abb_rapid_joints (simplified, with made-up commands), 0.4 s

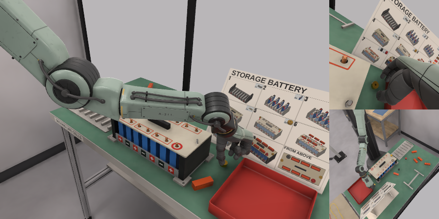R joints 44 31 54 25 -56 -44, 622 -400 912, 0 0 -100, 99 -15 0, 38, tips 19 27 149, 31 85 150, 8 85 150, -13 49 80. Torso joints 821. Base. Camera 70 -658 1414, 61 62 -49, 72 -69 2
MoveAbsJ [43.8,31.0,54.3,24.6,-56.1,-43.7], v10, fine, tool0;
g_MoveTo 38.4;
Set_thumb [18.8,27.3,148.9];
Set_index [30.5,84.5,150.0];
Set_middle [8.3,85.1,149.7];
Set_ring [-13.4,48.7,79.9];
Set_torso [820.9];
Set_base [0.0,0.0,0.0];

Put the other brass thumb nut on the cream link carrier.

MoveAbsJ [42.8,30.7,50.9,25.2,-52.3,-44.5], v80, fine, tool0;
g_MoveTo 34.2;
Set_thumb [19.8,30.3,148.9];
Set_index [30.5,83.5,150.0];
Set_middle [8.3,84.0,149.7];
Set_ring [-13.5,48.6,80.0];
